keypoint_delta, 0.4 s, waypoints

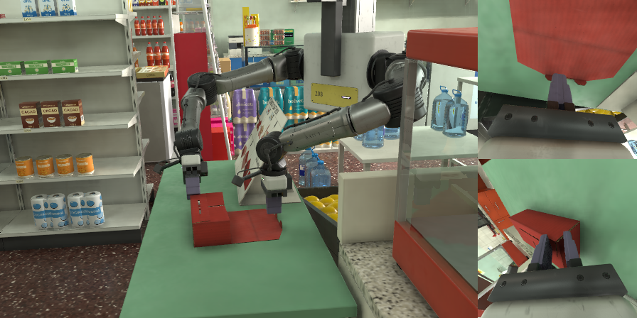R -151 483 1246, 9 73 -68, -10 68 72, 23. L 76 497 1147, 0 100 0, -13 0 99, 0. Base. Camera 1412, -1 29 96, 100 4 0

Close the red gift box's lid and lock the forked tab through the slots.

R503507498500507506501500501 L539524558501500505502500496
